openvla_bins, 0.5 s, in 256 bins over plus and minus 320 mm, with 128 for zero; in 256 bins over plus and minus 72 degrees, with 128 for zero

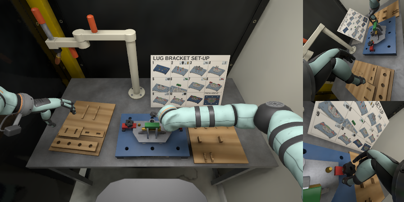R 118 104 673, 0 62 78, 64 -60 48, 36, tips 13 6 104, 13 73 105, 5 37 62. L -316 59 500, 1 63 78, -64 60 -48, 60, tips 13 -3 104, 20 -75 105, 5 -76 105. Base. Head 0 50. Camera 690, 0 -62 -78

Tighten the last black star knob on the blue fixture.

128 128 128 128 83 71 110 128 128 128 128 128 128 128 128 128 128 128 128 128 128 128 189 128 128 128 128 128 128 128 128 128 128 128 128 128 128
